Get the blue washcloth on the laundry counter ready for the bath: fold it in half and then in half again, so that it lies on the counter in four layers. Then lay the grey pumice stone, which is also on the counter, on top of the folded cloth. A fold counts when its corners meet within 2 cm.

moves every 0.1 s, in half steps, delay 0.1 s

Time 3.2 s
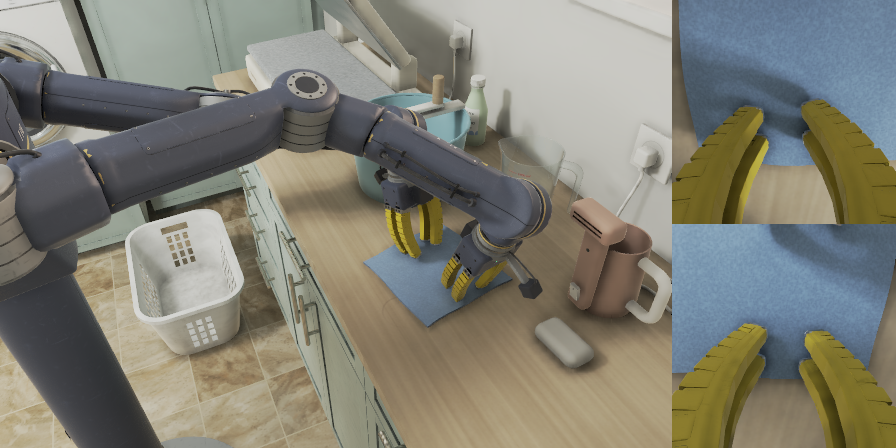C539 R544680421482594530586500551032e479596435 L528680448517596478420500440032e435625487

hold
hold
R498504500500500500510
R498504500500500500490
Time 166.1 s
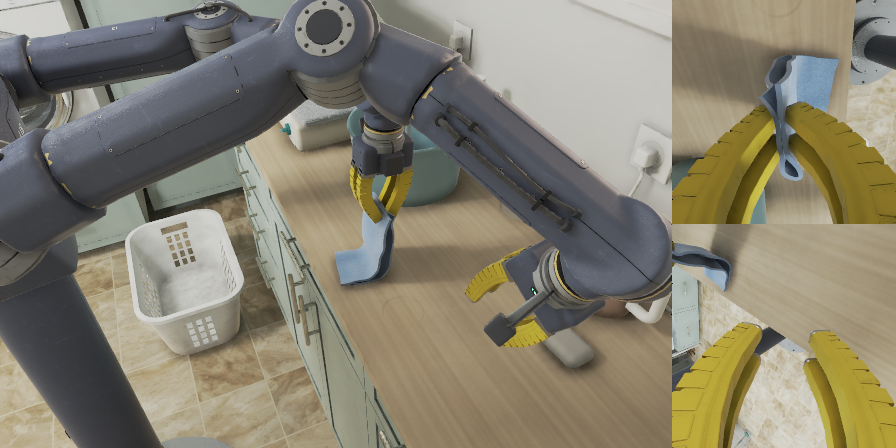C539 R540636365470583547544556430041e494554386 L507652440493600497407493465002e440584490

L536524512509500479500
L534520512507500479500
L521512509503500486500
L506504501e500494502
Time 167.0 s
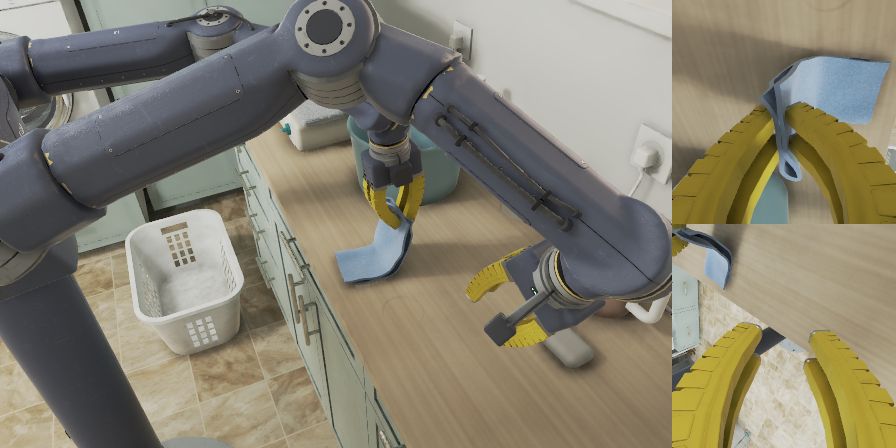C539 R540636365470583547544556430041e494554386 L516658443509600503407510465002e440587490

hold
hold
hold
hold
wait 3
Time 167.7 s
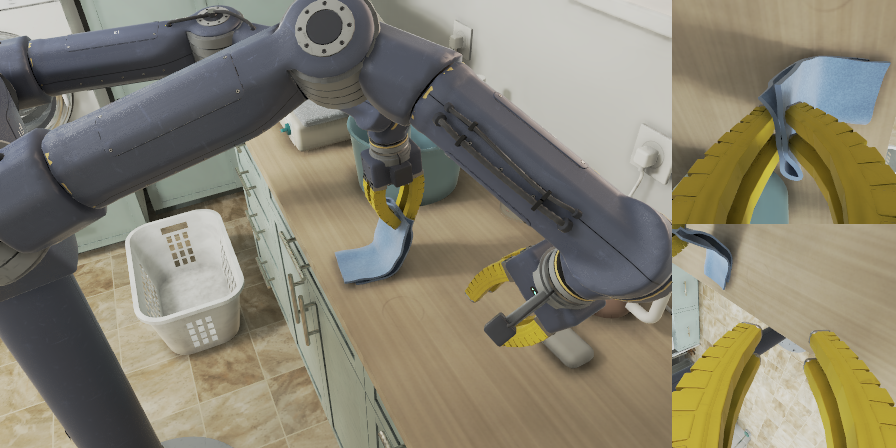C539 R540636365470583547544556430041e495554386 L516658443509600503407510465002e440587490

hold
hold
hold
hold
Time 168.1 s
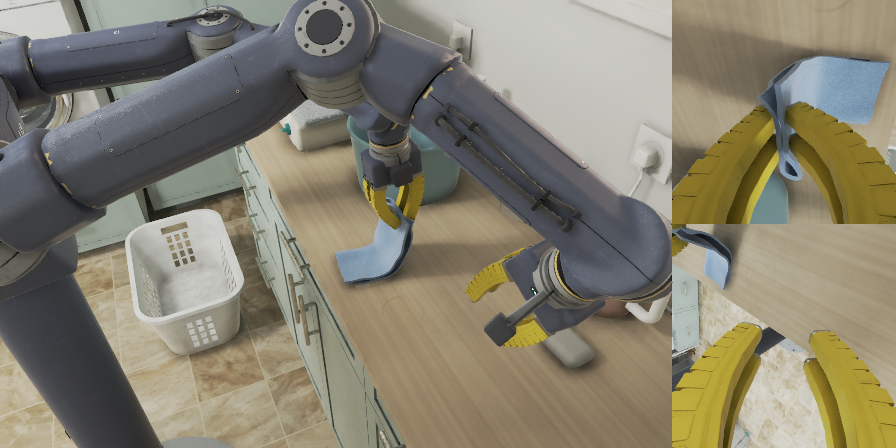C539 R540636365470583547544556430041e495554386 L516658443509600503407510465002e440587490

hold
hold
hold
hold
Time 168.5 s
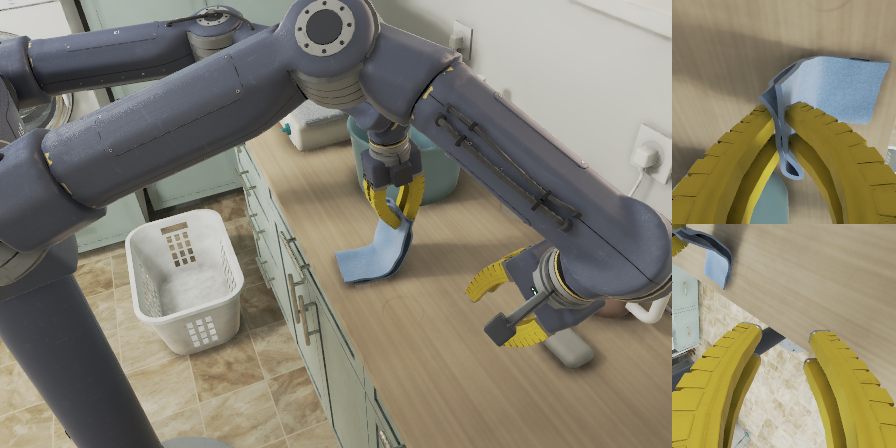C539 R540636365470583547544556430041e494554386 L516658443509600503407510465002e440587490

hold
hold
hold
hold
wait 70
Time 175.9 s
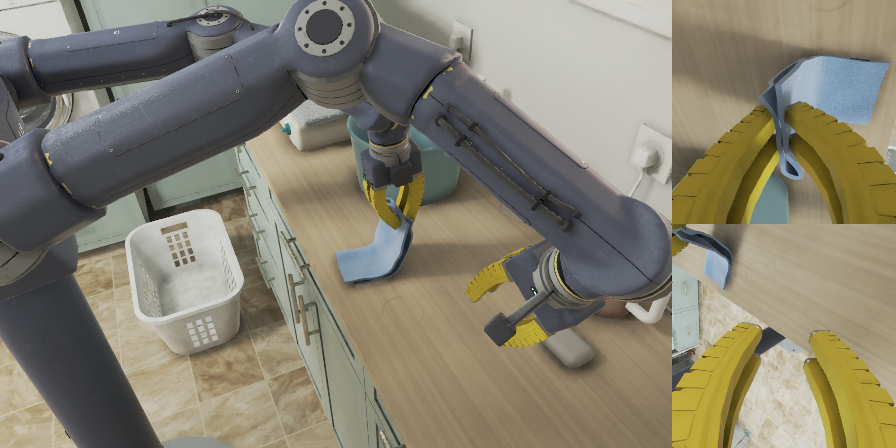C539 R540636365470583547544556430041e494554386 L516658443509600503407510465002e440587490

hold
hold
hold
hold
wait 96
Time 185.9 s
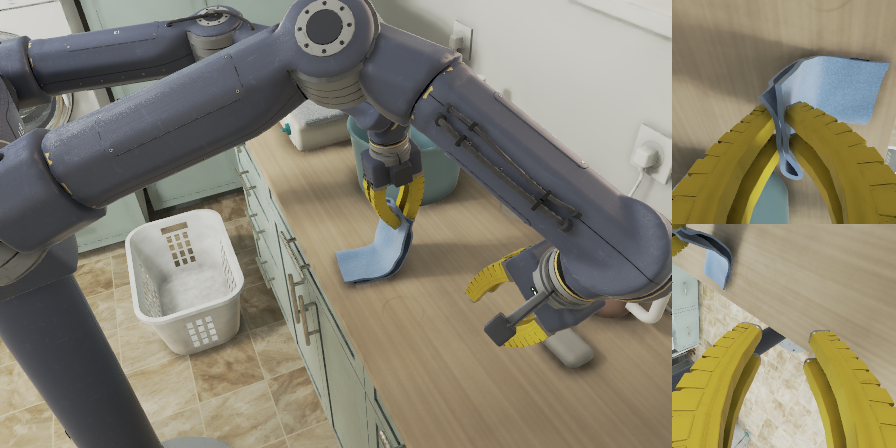C539 R540636365470583547544556430041e494554386 L516658443509600503407510465002e440587490

hold
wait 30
R471518526504504501460 L494494499498500508500
R441536554506506501500 L487486495494500517500
R428542566503508503500 L483482494491500521500
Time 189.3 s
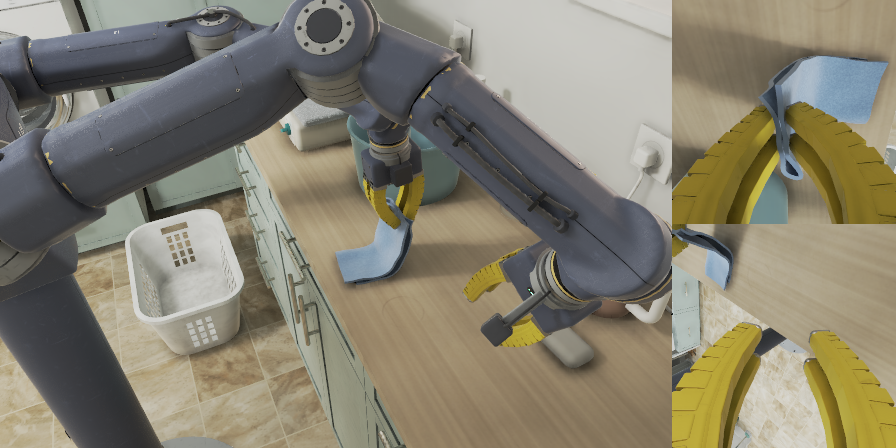C539 R538637367470582549543557430041e494554388 L516657443507600503407507465002e440587489

R430542564503508503500 L485482495493500521500
R431544562505506503500e479504565 L485484495493500521500
R428544564505506503500e478506559 L485484493492500519500
R428542564505506505500e478512561 L490490498495500511500
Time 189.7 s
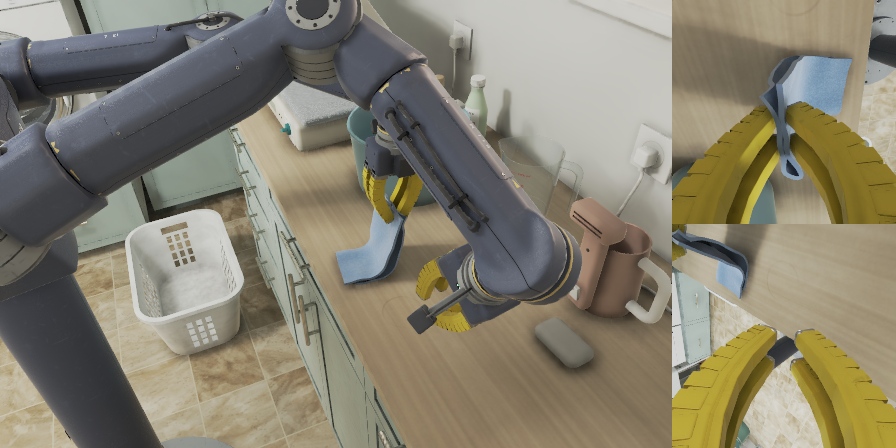C539 R522647382472580553539560430009e489554405 L512653441491600497407490465002e441587483

R430542564503506505500e478518563
R432542563503506503500e476518560
R431542562505508503500
R428542564505508503500
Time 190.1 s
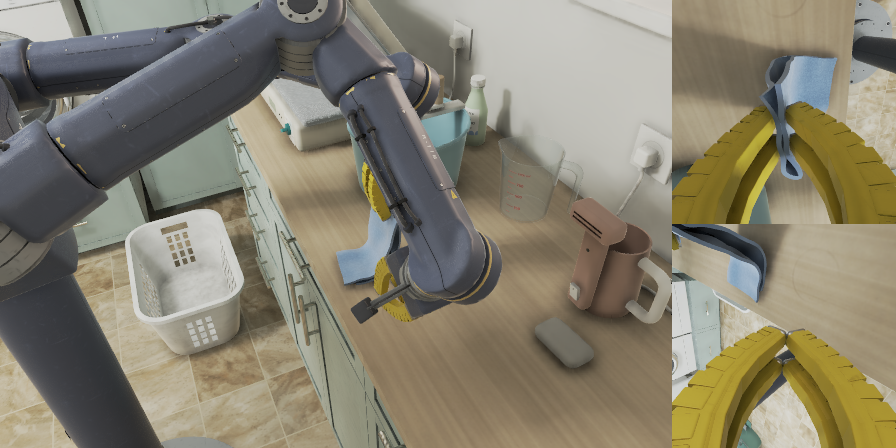C539 R507656396473578557534563430000e484558419 L511652441486599495407485465002e442587481

R431542562505506503500 L500500500
R430542564505506503500
R432542563503506503500e470528553
R446536557503506503500
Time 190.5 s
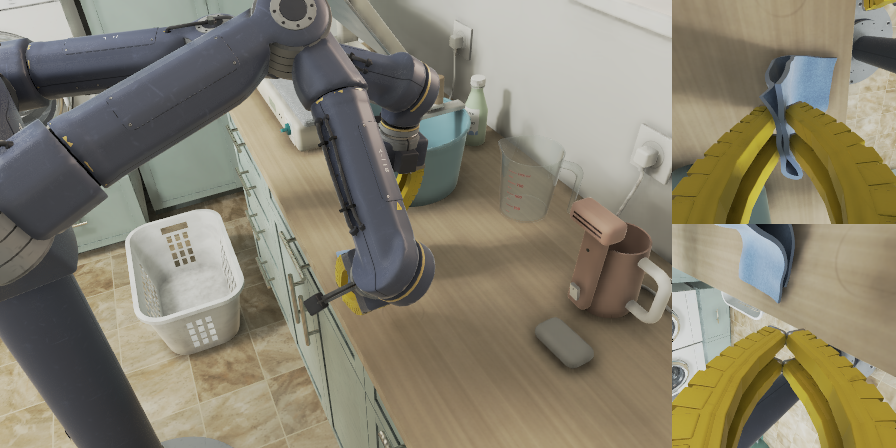C539 R491666410475575562528567431000e478564432 L511652441486599495407485465002e442587481

R460532550
R473528547
R482524545
R487524538
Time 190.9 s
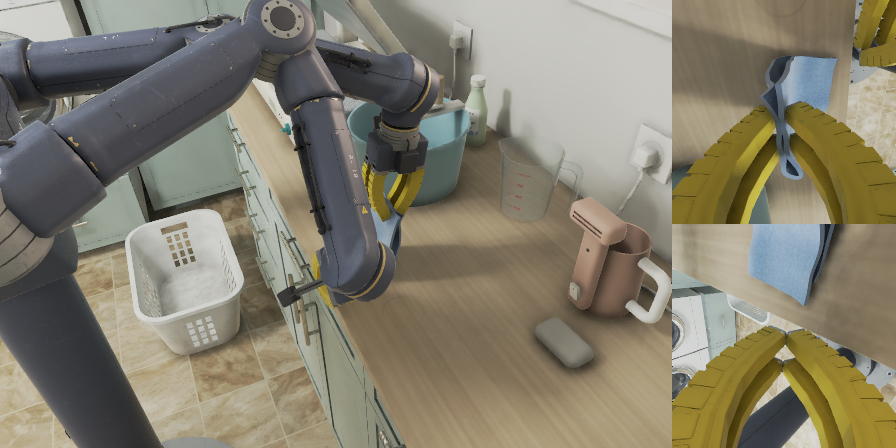C539 R482673422476573564526568431000e471570442 L511652441486599495407485465002e442587481

R491524531
R496522520e496512507
R502518509e508502494
R510510502
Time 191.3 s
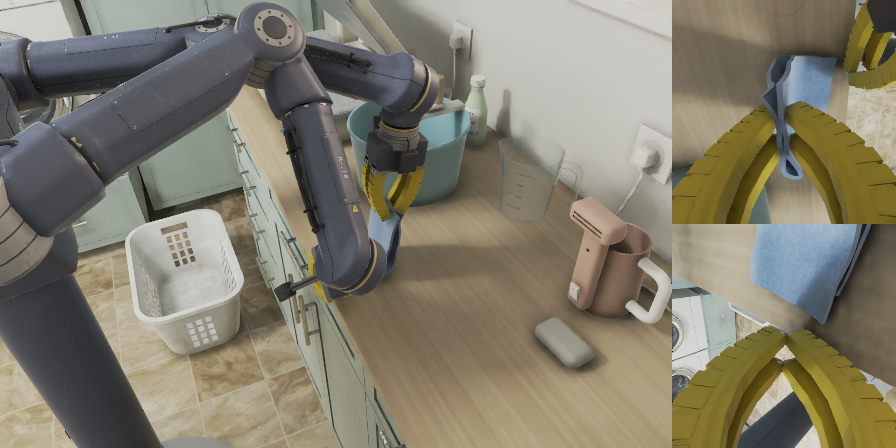C539 R480678429476573564526568431000e467574447 L511652441486599495407485465002e442587481

R512504503
R513500505
R515500505
R513500505e505494495
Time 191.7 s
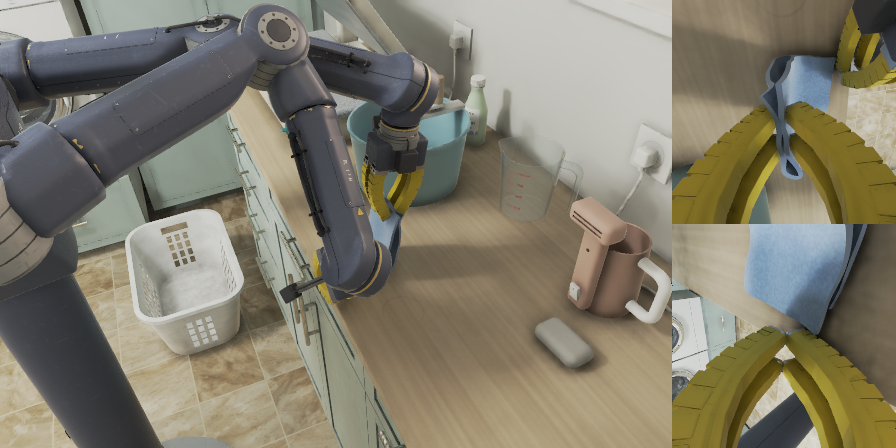C539 R482680430476573564526568431000e468575446 L511652441486599495407485465002e442587481

R511500505e509490490
R510500502e506492493
hold
R500500500
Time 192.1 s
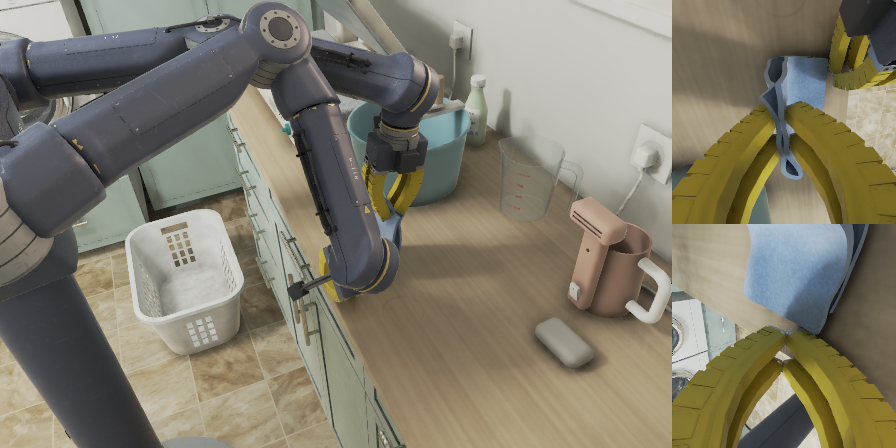C539 R485680431476573564525568431000e469574444 L511652441486599495407485465002e442587481

hold
hold
hold
hold
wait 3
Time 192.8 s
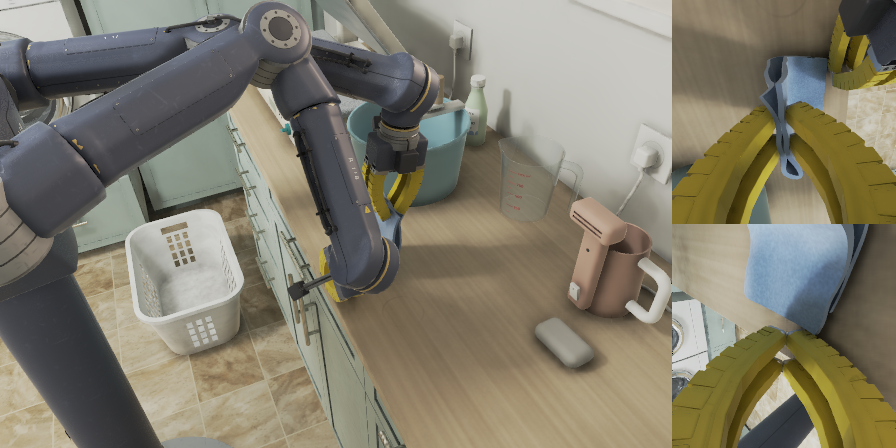C539 R485680431476573564526568431000e469574444 L511652441486599495407485465002e442587481

hold
hold
hold
hold
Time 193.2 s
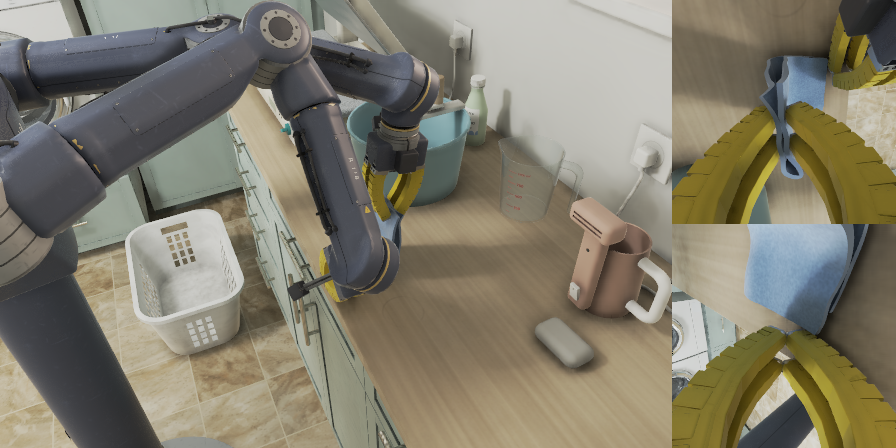C539 R485680431476573564526568431000e469574444 L511652441486599495407485465002e442587481

hold
hold
hold
hold
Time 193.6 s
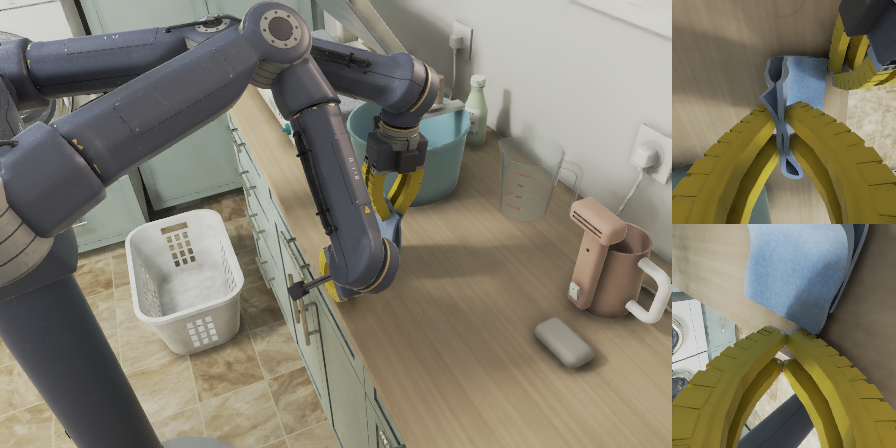C539 R485680431476573564526568431000e469574444 L511652441486599495407485465002e442587481

hold
hold
hold
hold
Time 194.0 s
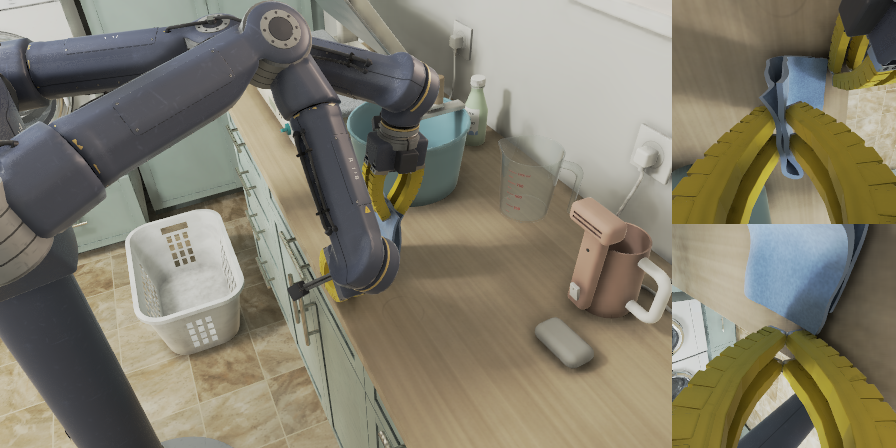C539 R485680431476573564526568431000e469574444 L511652441486599495407485465002e442587481

hold
hold
hold
hold
hold
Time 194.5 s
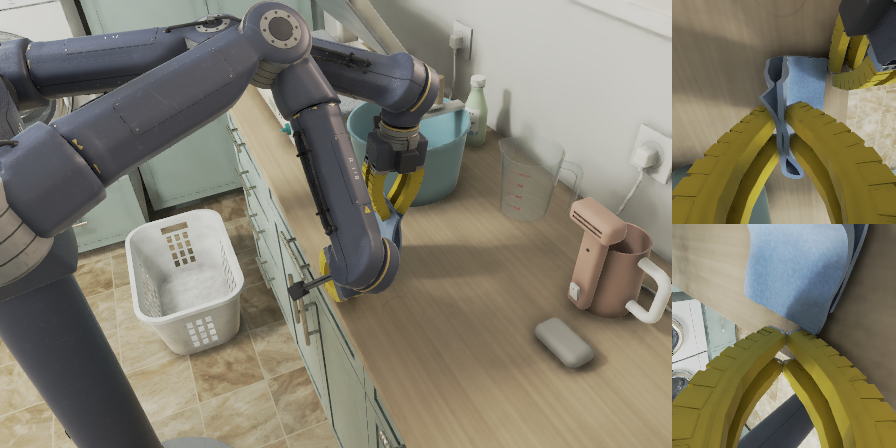C539 R485680431476573564526568431000e469574444 L511652441486599495407485465002e442587481

hold
hold
hold
hold
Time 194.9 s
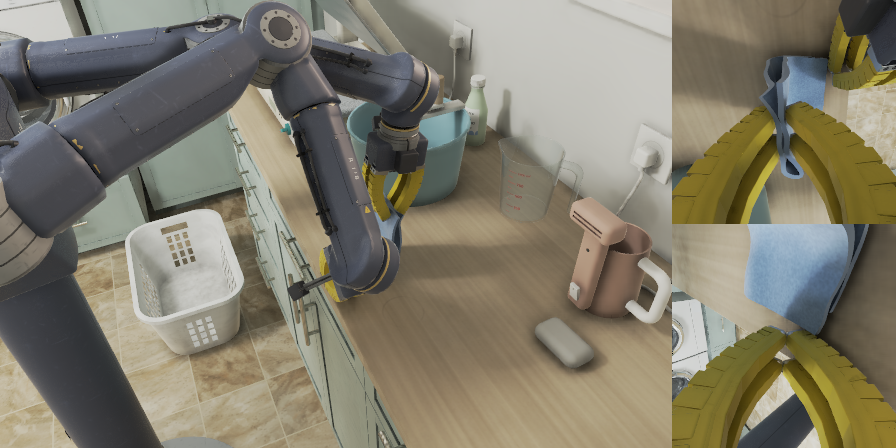C539 R485680431476573564526568431000e469574444 L511652441486599495407485465002e442587481

hold
hold
hold
hold
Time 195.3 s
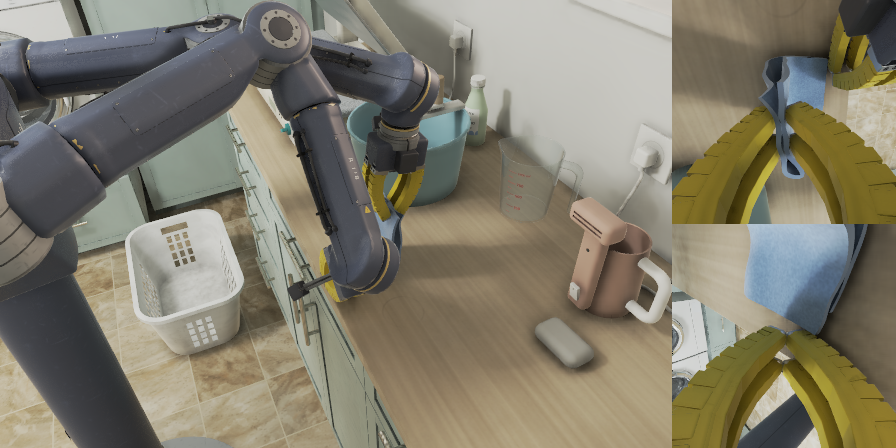C539 R485680431476573564526568431000e469574444 L511652441486599495407485465002e442587481

hold
hold
hold
hold
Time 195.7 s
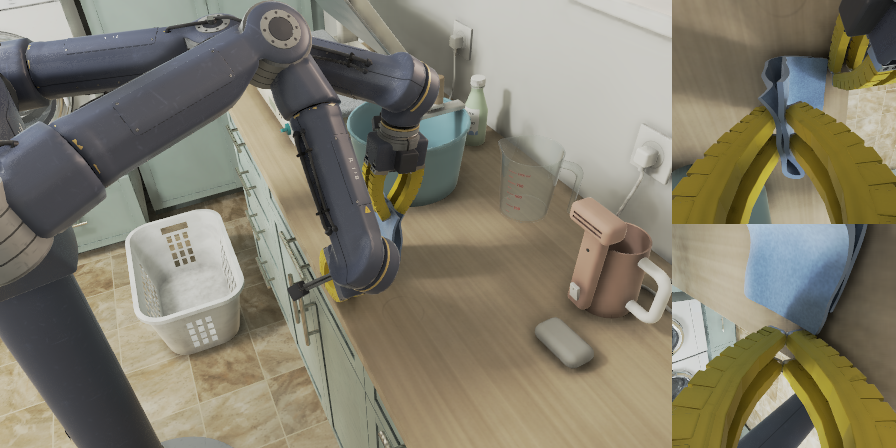C539 R485680431476573564526568431000e469574444 L511652441486599495407485465002e442587481

hold
hold
hold
hold
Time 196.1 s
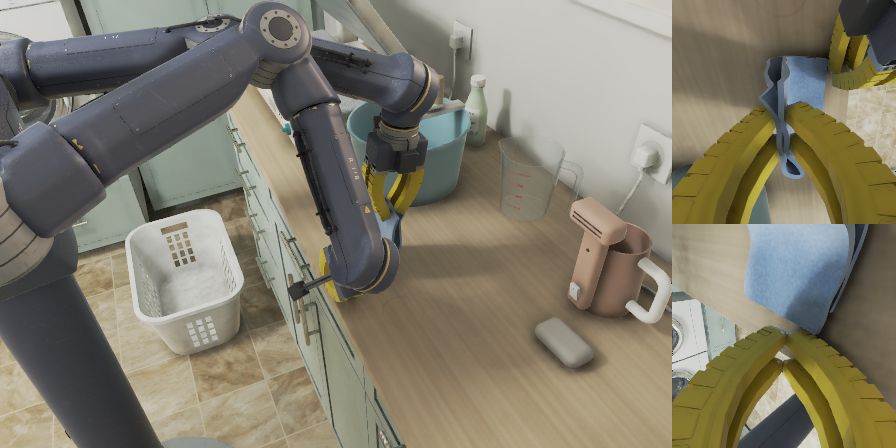C539 R485680431476573564526568431000e469574444 L511652441486599495407485465002e442587481

hold
hold
hold
hold
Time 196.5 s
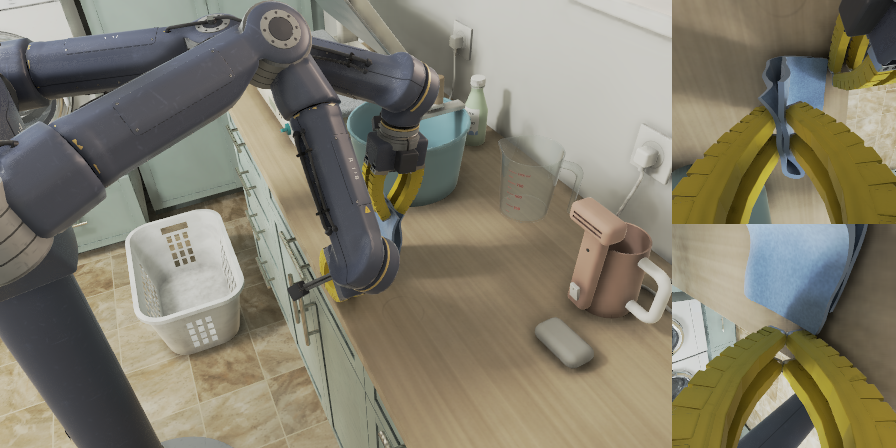C539 R485680431476573564526568431000e469574444 L511652441486599495407485465002e442587481

hold
hold
hold
hold
hold
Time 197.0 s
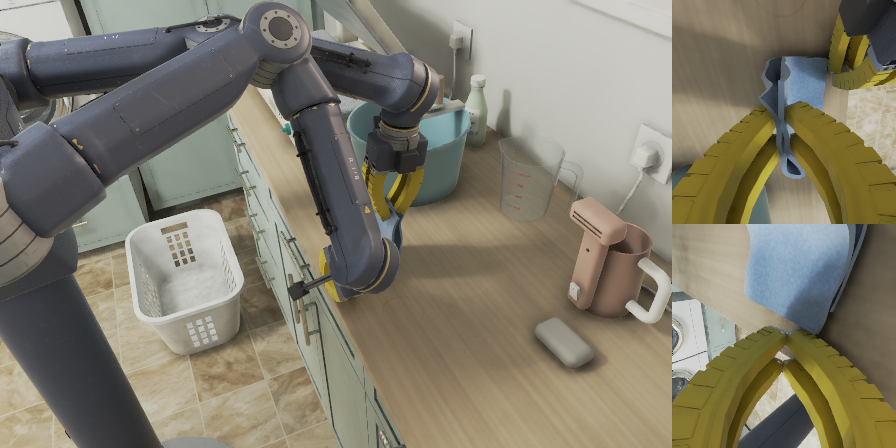C539 R485680431476573564526568431000e469574444 L511652441486599495407485465003e442587481

hold
hold
hold
hold
hold
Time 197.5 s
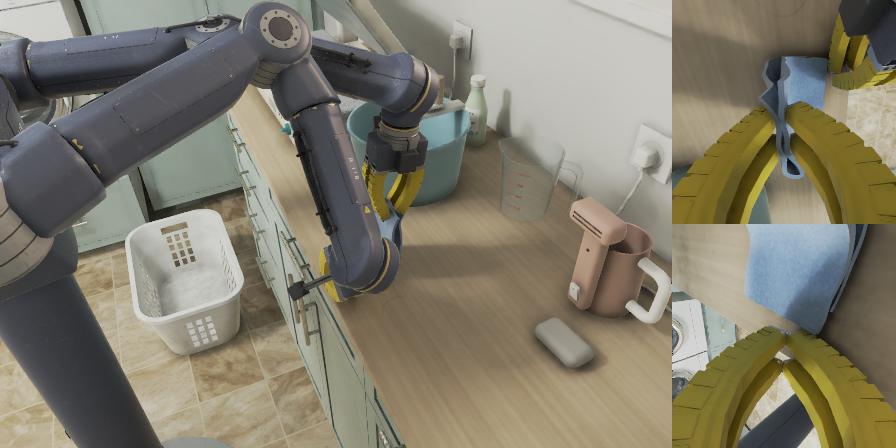C539 R485680431476573564526568431000e469574444 L511652441486599495407485465003e442587481

hold
hold
hold
hold
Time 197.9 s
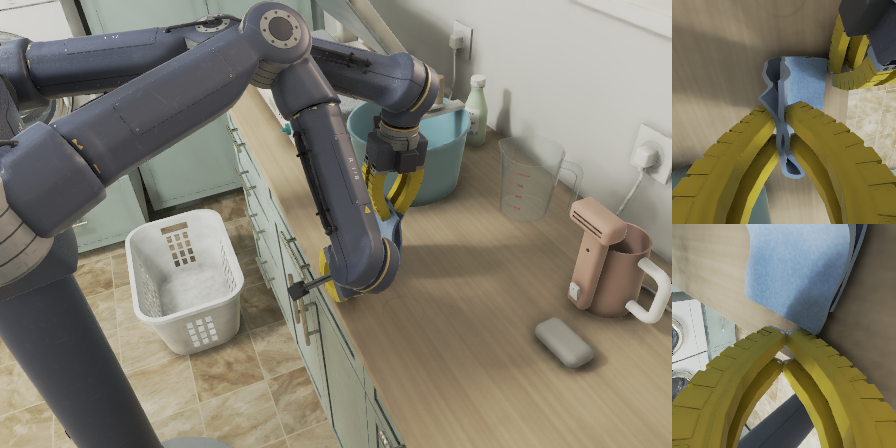C539 R485680431476573564526568431000e469574444 L511652441486599495407485465002e442587481

hold
hold
hold
hold
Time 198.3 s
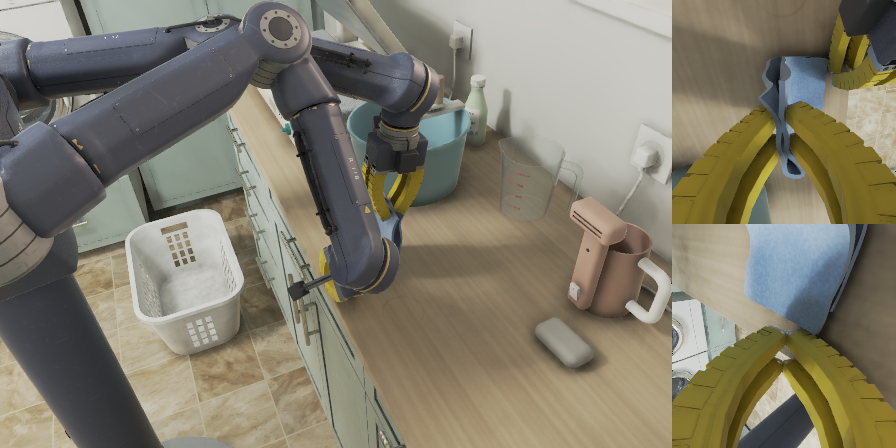C539 R485680431476573564526568431000e469574444 L511652441486599495407485465002e442587481

hold
R496492481
R493482459
R500468445
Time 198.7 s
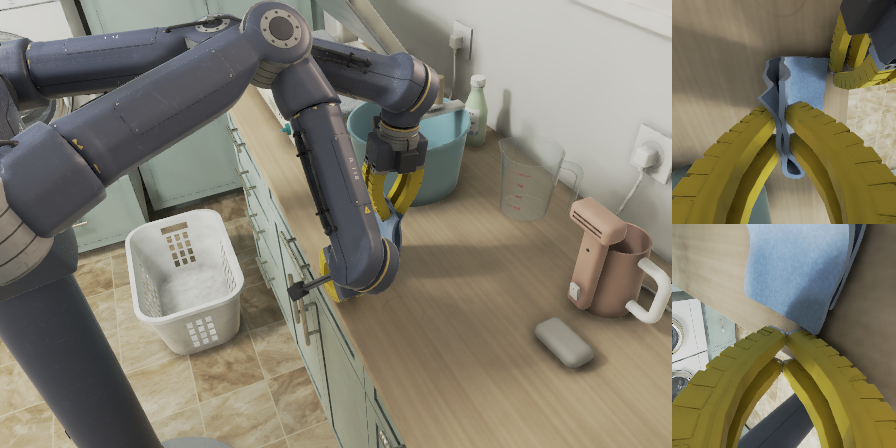C539 R484679429476573564526568431000e470573443 L511652441486599495407485465003e442587481

R507456440
R517444436
R524436432
R530436433e527440434
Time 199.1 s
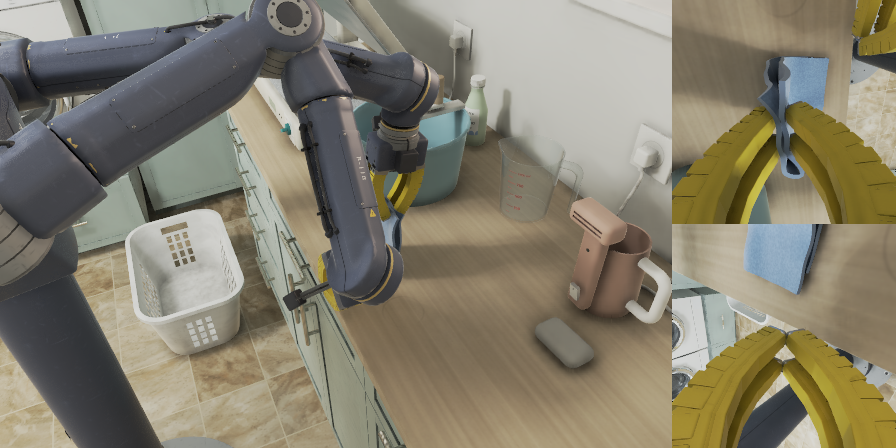C539 R486670416477573564526568431000e476564434 L511652441486599495407485465003e442587482

R537442435e525446434
R550450435498496500500e522460441
R561458440494492499500e518472449 L498496500
R570464444495490497500 L488470497500500498500
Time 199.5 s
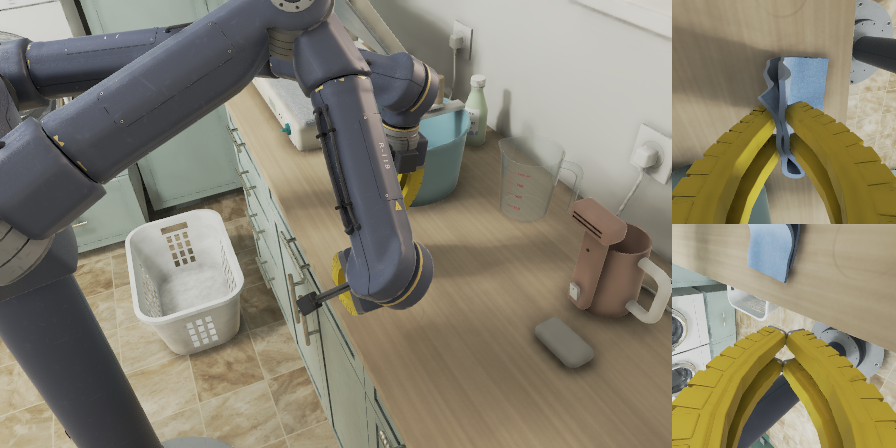C539 R494657401476574563527568431000e482553420 L511652441486599495407485465003e442587482

R574466445495490497500 L477442493503500495500
R574468443495492497500 L468432489503500495500
R574468443495492497500 L462438485501500496500
R574468443493492496500e519494445 L449458480500500498500
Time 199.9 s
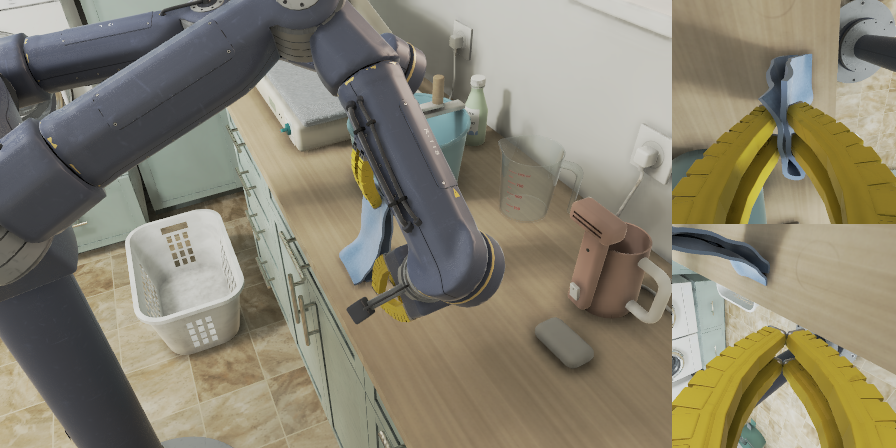C539 R510649389473577558533564431000e486550409 L506642439490599496407489465003e440579488

R576466444493492496500 L434476475e485458538
R574466443495492497500 L425490471e486464536
R574468443495492497500 L421496470
R574468445495492495500 L419502469
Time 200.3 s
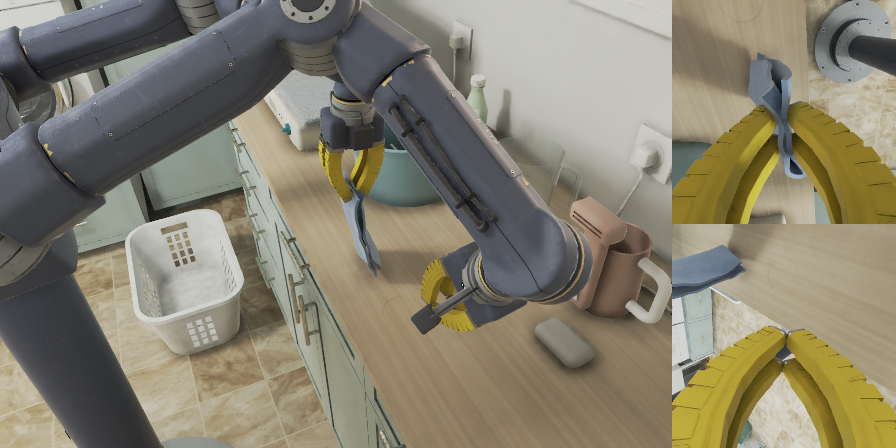C539 R527642376470580552539560430000e491550395 L493636434492600497407491465003e437569497

R569470448495492495500 L420504472
R542482469 L435518477499500506500
R514496491 L455534484496500507500
L476556490495500511500
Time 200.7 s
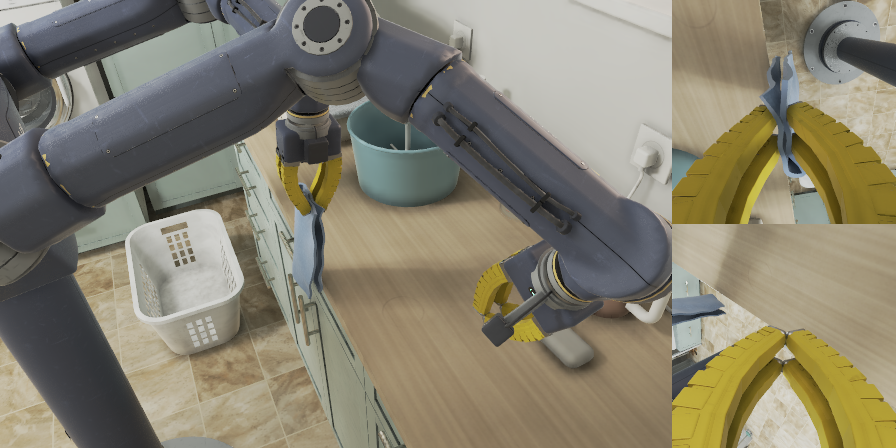C539 R540636365469582548544557430000e494552384 L477637428491600497407490465003e435566502

L493570496495500513500
L502576498495500513500
L505576503495500513500
L513568507495500511500
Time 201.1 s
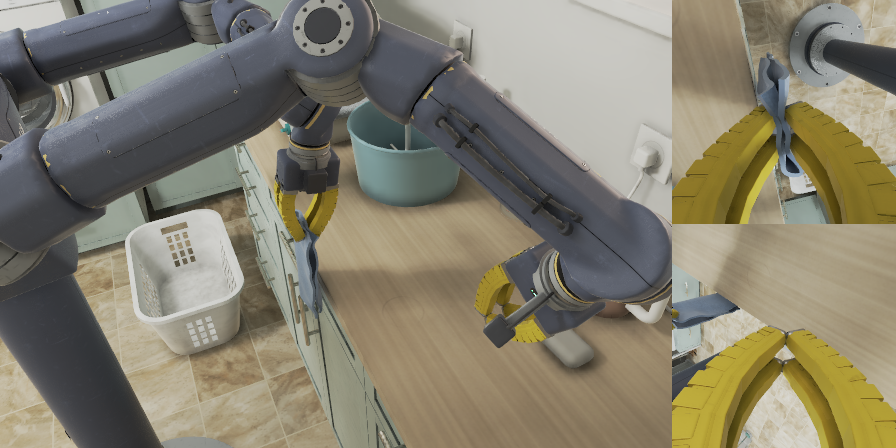C539 R540636365470582548544557430000e494552384 L474652427482598493408481466003e437578501

L523560509496500507500
L532550511499500506500
L540544513499500504500
L544536516500500502500
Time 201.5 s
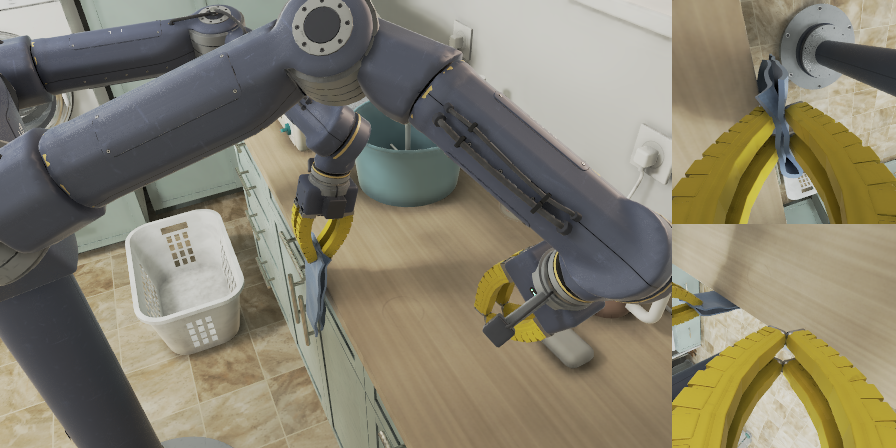C539 R540636365470583548544556430000e494552384 L478665429475596491410473467003e438590499

L543532518500500502500
L545526516
L547518517501500496500
L549508517
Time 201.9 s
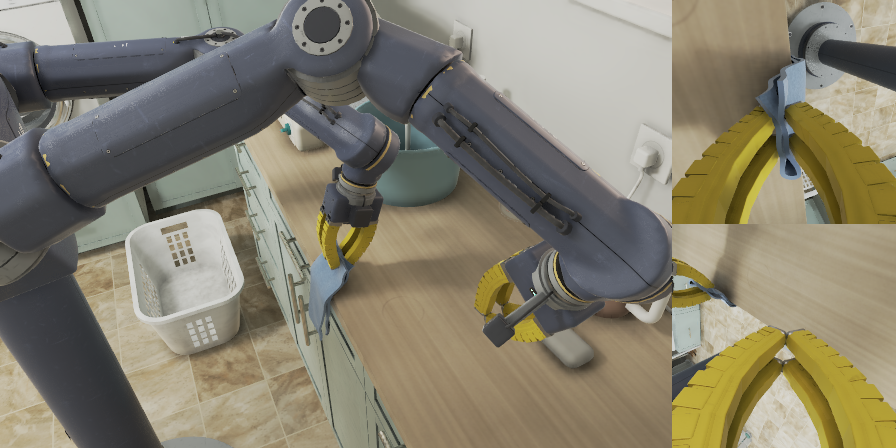C539 R540636365470583548544556430000e494552384 L488672433472596490410470467003e440598492

L549504519501500494500
L551502518501500494500
L547500517503500495500
L529500509
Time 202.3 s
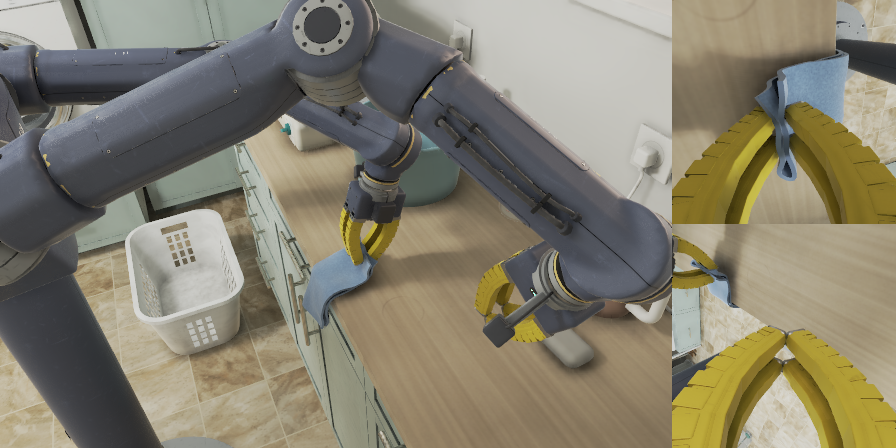C539 R540636365470583548544556430000e494552384 L499674437475596490410473467003e441601485

L509500504501500496500
hold
hold
hold
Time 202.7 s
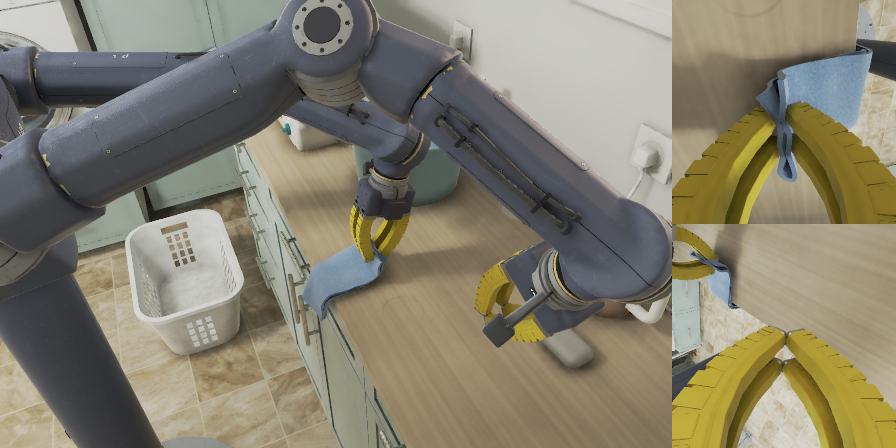C539 R540636365470583548544556430000e494552384 L503674438477597491409475467003e441602482

hold
hold
L500500498
hold
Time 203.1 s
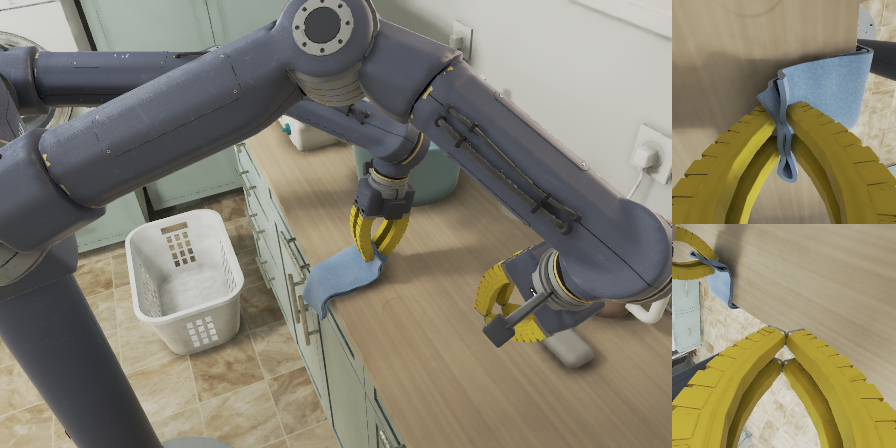C539 R540636365470582548544557430000e494552384 L503674438477597491409475467003e441602482

hold
hold
hold
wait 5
L517500508504500493500
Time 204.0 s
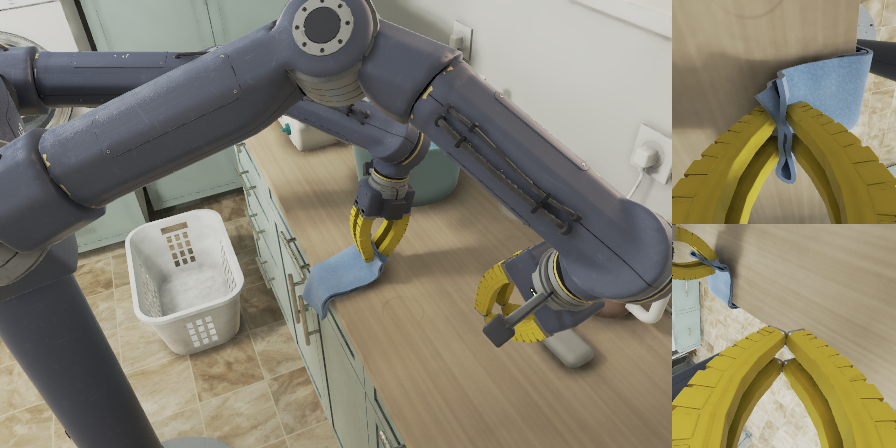C539 R540636365470582548544557430000e494552384 L503674438477597491409475467003e441602482

L534500514505500485500
L540500515506500483500
L540500515506500483500
L540500513506500481500
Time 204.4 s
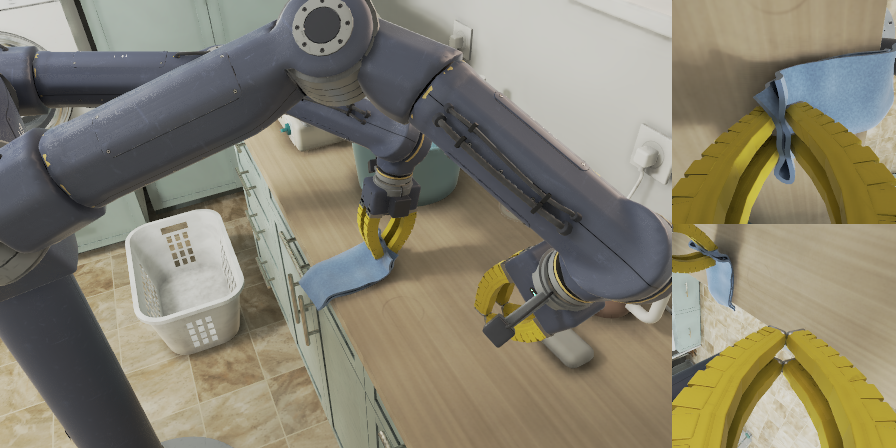C539 R540636365470582548544557430000e494552384 L507674440484598494408482466003e441601481

L540498515506500481500
L534494514508500483500e502484502
L530488511508500483500
L525480508506500481500
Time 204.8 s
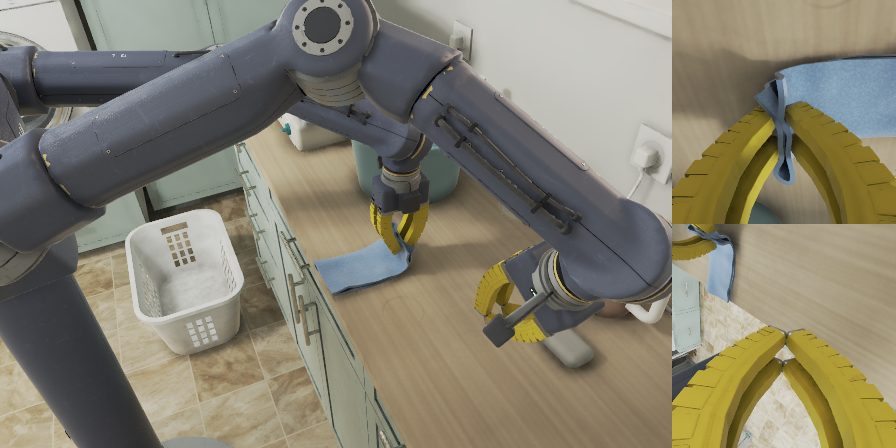C539 R540636365470583548544556430000e494552384 L517673443498600499406498465003e441600480

L519476508506500483500
L509484506503500488500
L504494499
hold
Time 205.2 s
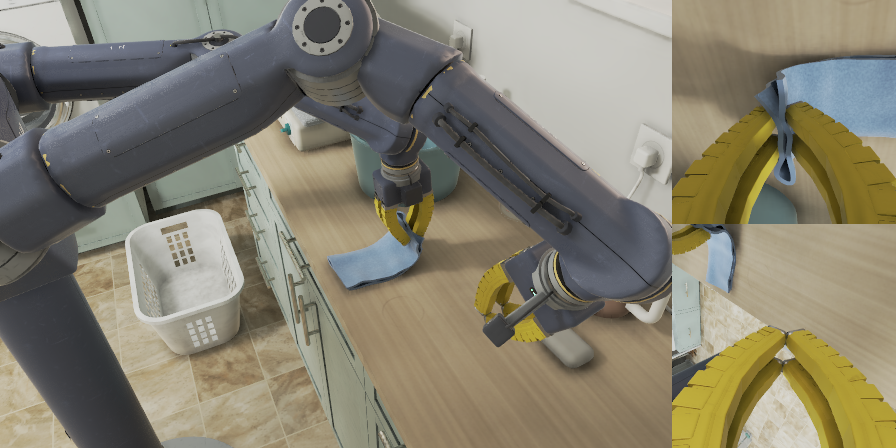C539 R540636365470582548544557430000e494552384 L521669445509600503407509466003e441595484

hold
hold
hold
hold
hold
